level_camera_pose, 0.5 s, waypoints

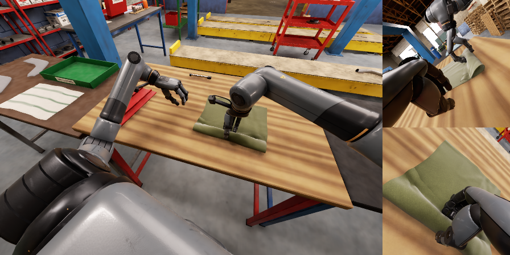R 144 442 354, -11 94 -32, 30 34 89, 37, tips 17 20 123, 26 74 125, 6 74 124, -15 74 121. L -51 410 502, 42 90 -9, -88 43 18, 16, tips 17 -31 123, 25 -63 125, 6 -63 125, -13 -40 67. Base. Camera 472, 0 76 65, 100 0 0
R536610339489594468530534589037t500500500i500500500m500500500r500500500 L487603376542590491412543518016t500500500i500500500m500500500r500500500 B500500500

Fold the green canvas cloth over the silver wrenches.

R535613338499600496534504594038t500499500i501500500 L487603376542590491412543518017t500501500r500499500
